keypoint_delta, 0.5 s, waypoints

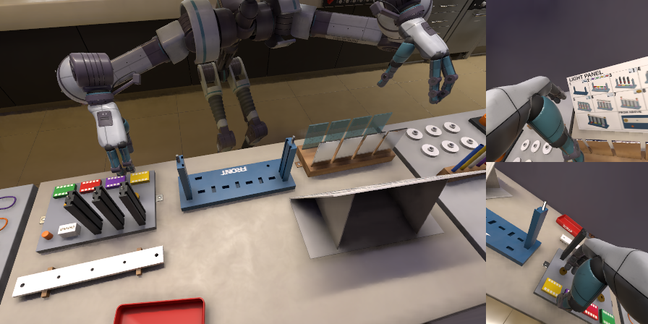R -329 567 469, 0 100 0, 24 0 -97, 58, tips 22 18 153, 30 97 154, 6 97 154. L 463 388 583, 1 97 -24, -61 20 77, 119, tips 21 14 152, 30 -130 154, 6 -130 154. Camera 669, 2 78 63, 100 -2 0

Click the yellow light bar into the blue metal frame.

R504524499504500487500498506t500508500i500494500m500497500 L500500500
